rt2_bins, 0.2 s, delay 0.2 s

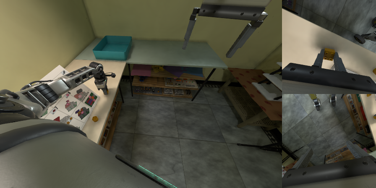R 444 -23 1219, 0 0 -100, 0 100 0, 110. L 429 476 806, 0 1 -100, -86 -51 0, 30. Base. Head 25 50. Camera 110 33 1343, 58 27 -77, 42 -91 0

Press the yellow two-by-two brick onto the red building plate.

0 128 128 128 128 128 128 0 113 135 161 126 128 126 255 128 128 128 128 128
